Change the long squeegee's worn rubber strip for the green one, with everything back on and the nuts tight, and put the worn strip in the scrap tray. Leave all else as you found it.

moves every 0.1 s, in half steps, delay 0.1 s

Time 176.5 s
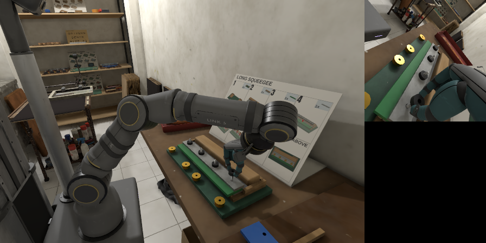C523 R529583358498600503462497592008t513523604i514551605m506537553e471541364

R500508498
hold
Rt502510498m500501499
R500500500
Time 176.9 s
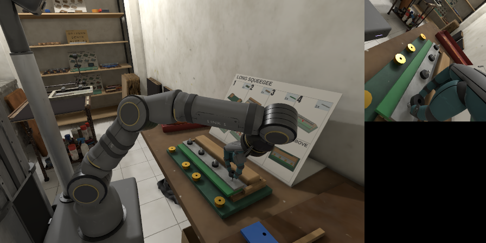C523 R529585358498600503462497592008t513523604i513551605m506537553e471541364

hold
hold
hold
hold
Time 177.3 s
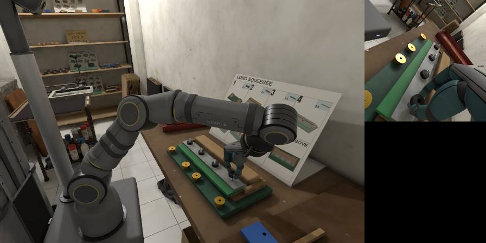C523 R529585358498600503462497592009t514523605i513551605m506538552e471541364

R500510498
R500518498
R500524498
R500522500
R500514500
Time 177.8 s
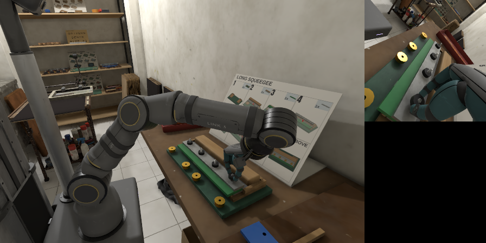C523 R529587358498600503462497592008t514524605i513552605m506538552e471541364

hold
hold
hold
R500500500500502500500t501507498i501493498
R500500500500504500500t500502499i500498499
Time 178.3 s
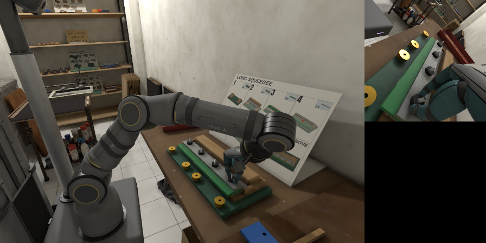C523 R529589358498600503462497592008t514524605i513552605m506538552e471541364

Rt500499500i500501500
Rt500499500i500501500
Rt500498500i500502500
R500498498t500498500i500502500
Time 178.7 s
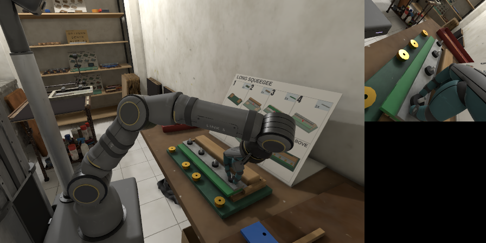C523 R529589358498600503463497593011t514522605i513553605m506538552e471541364

R494490489t500494500i500507500m500500502
R482482473t500492500i500511500m500499505
R459492446498498500500
R440508427496496499500t499496500m500500505
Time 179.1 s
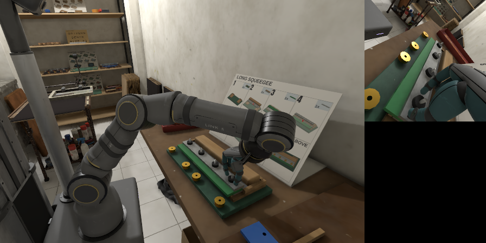C523 R528587356498600503463497593021t514516605i513561605m506537555e470540363

R439528428m500500505
R455538445m500500505
R475530469
R490518486
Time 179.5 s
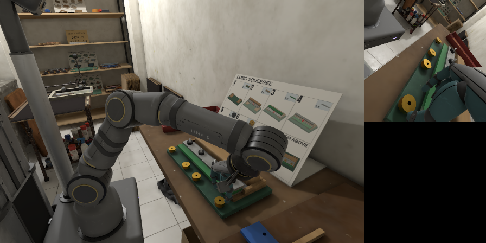C523 R519592345499600501462498592025t513513605i513565605m506537561e466537361

hold
hold
hold
hold
R502508502t500505500i500495500
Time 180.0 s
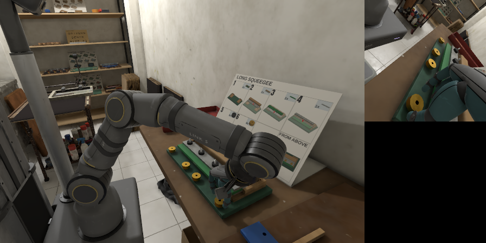C523 R518593344498600501462498592025t513513605i513565605m506537562e465536361

R504516503
R503522505t500505500
R503518505t500505500i500495500
R501512504t500504500
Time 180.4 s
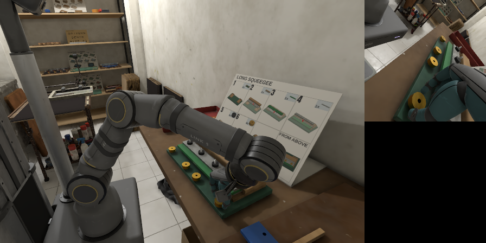C523 R518596344498600501462498592018t513518605i513560605m506537562e466537361

Rt500504500i500496500
R500502500t500499500i500495500
hold
Rt500504499i500498499
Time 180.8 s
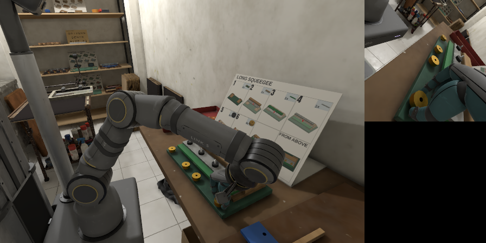C523 R518597345498600501462498592014t513520605i513557605m506537562e466537361

Rt500510498i500495498m500500498
Rt501512498i501494498m500500497
R500496500t501510498i501493498
R502482500i501492498m500500497
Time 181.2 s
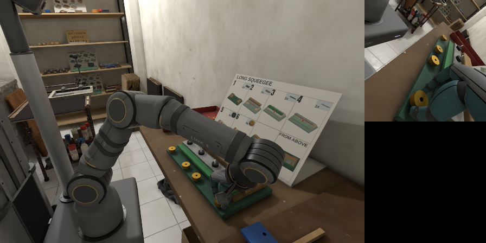C523 R518597345498600501462499592012t513522604i513556605m506537560e466537361

R504466503m500500497
R512452512
R520444524m500500497
R535436543
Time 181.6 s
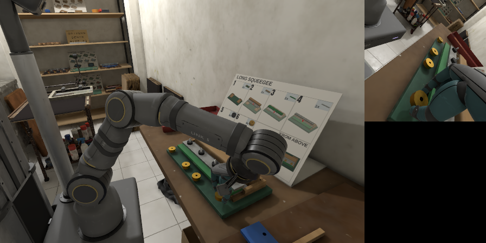C523 R519591346498600501462499592012t513522604i513556605m506537557e466537361

R545432555e522516514
R549448559t500508498m500500498
R543472556
R530496538
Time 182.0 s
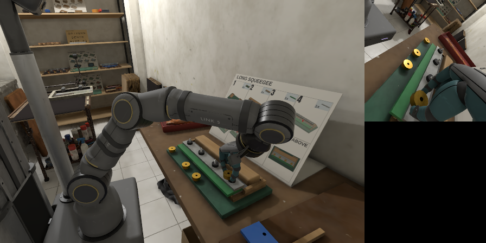C523 R526581354498600501462499592012t513522604i513556605m506537555e468539363

R517506519m500501498
hold
R502504500
hold
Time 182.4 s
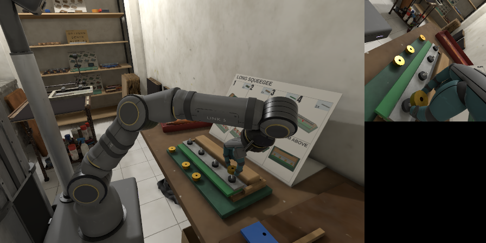C523 R529582358498600501462499592012t513522604i513556605m506538553e471540364

hold
hold
R500502500
R502506500
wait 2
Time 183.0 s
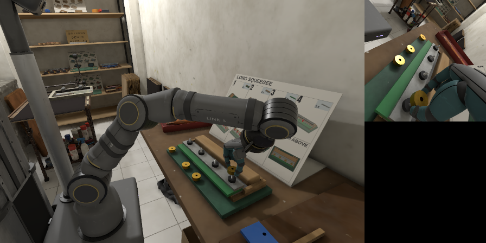C523 R529582358498600501462499592012t513522604i513556605m506538552e471540364

R500502500
R500504500
R502506502
R502506502
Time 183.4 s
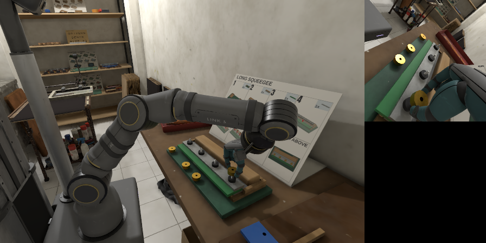C523 R529583358498600501462498592012t513522604i513556605m506538552e471541364

hold
hold
hold
R500504500
R500508500500504498500
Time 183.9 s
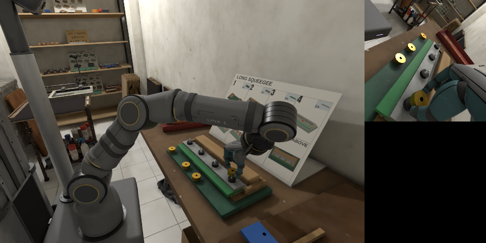C523 R530584358498600501462498592012t513522604i513556605m506538552e471541364

R500508500500522500500
R500504500500548500500
R502502500500576500500
R502500500500596500500
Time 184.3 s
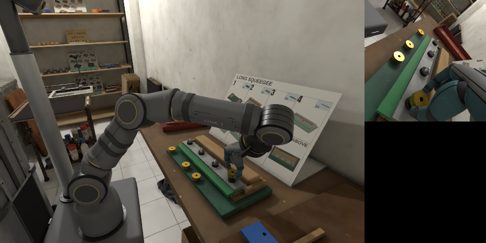C523 R529585358499600501472499596013t512522604i513556605m506538552e469539364

R502500500500600500500
R502500498500590500500
R500502498502562498500
hold
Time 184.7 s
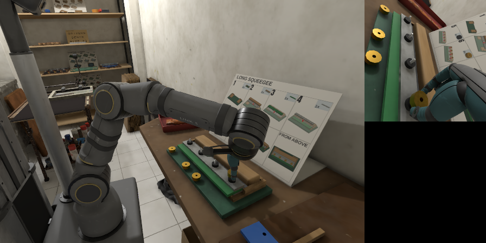C523 R529585359499600501525499597013t512521604i513555605m506538552e457532365

hold
R502500500
hold
hold
R502502500t501505499i501496499
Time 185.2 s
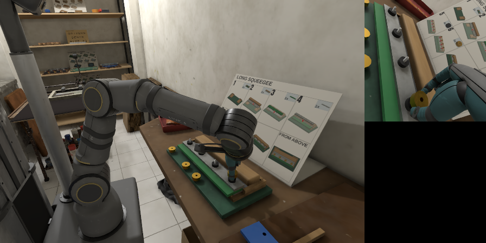C523 R529585359500600502538498592013t512521604i513555605m506538552e452530364

Rt500501500i500500501
Rt500499500i500501500
Rt500498500i500502500
Rt500498500i500502500
Rt500497500i500503500
Rt501493500i500508500m500499504
Rm500499505
Ri500506500
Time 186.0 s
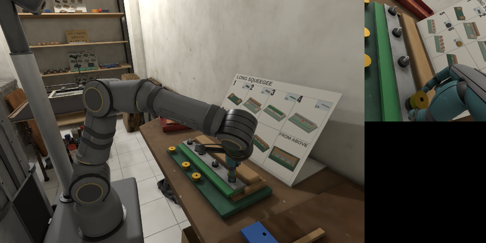C523 R529586359500600502538498592019t512517604i513560605m506538553e452530364

Rm500500505
Rm500500505
hold
hold
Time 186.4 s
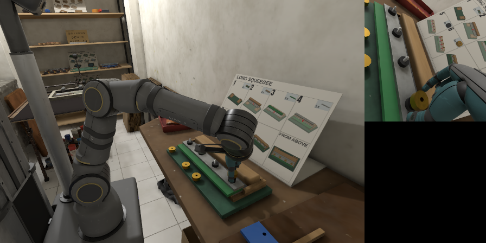C523 R529586359500600502538498592027t513512604i513566605m506537560e452530364

Rm499500501
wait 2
R490498523m500500501
R482496546498500502500
R490494559
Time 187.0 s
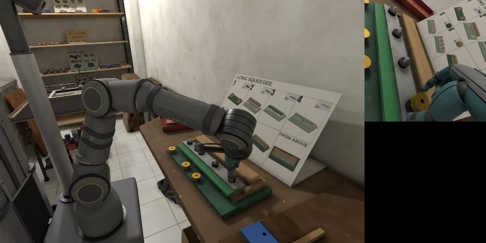C523 R529586361500600502538498592027t513512604i513566605m505537562e452530364

R507494554
R532498540500500500500
R546500524t499503500
R549504498t497504500e551522519
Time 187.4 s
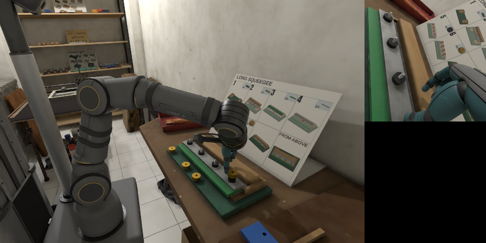C523 R530585369500600501538499592029t517509605i513566605m505537563e449529365

R545506475t494504500
R522504455t493501500
R499502447t493498500
R475500457t495495500
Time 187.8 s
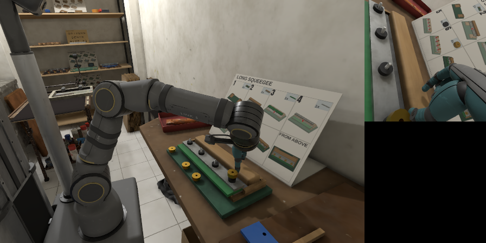C523 R536585366500600501538499592020t513518604i513566605m505537563e457532367

R456500472t498492500
R451500500t502491500
R458500521t505493500
R479502541t509497501
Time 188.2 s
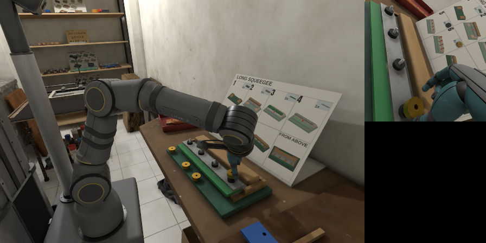C523 R530585362500600501538499592030t504509603i513566605m505537563e453530365

R502502549t510502501
R527500541t508507501
R542500526t504510500
R549500496t500512500
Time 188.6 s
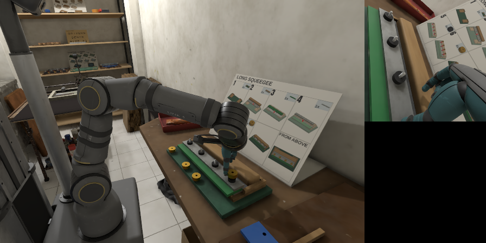C523 R530585369500600501538499592035t518504604i513566605m505537563e449529365

R544500471t495510500
R524502454t492506500
R499504447t491500500
R473506457t492495500
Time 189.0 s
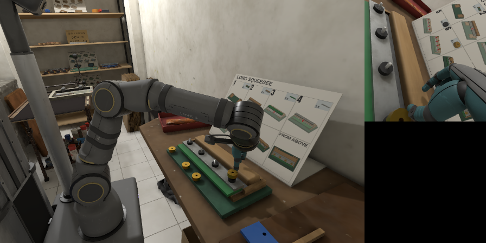C523 R536585366500600501538499592017t516522604i513566605m505537563e456532367

R456504474t495490501
R451502502t499488501
R457500527t504489502
R478500547t510494501
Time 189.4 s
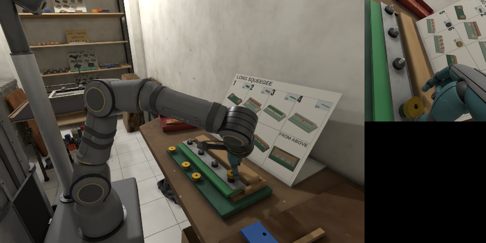C523 R531586362500600501538499592025t503514603i513566605m505537563e453530365

R501500555t512501501
R527500545t511508501
R542500526t505511501
R547500498t501511500
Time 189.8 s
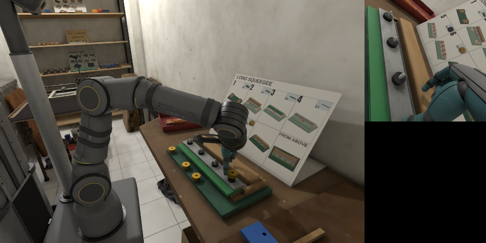C523 R530586370500600501538499592034t517505604i513566605m505537563e449529365

R543500475t497509500
R524500457t496505500
R503500450t494501500e516506499
R475502457t493497500
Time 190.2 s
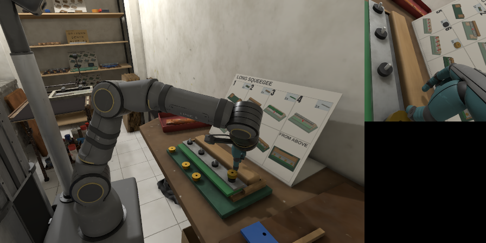C523 R536585367500600501538499592019t517520604i513566605m505537563e456532367

R457502470t495492500
R450502495t499489501
R454502518t504486501
R471502538t511487502
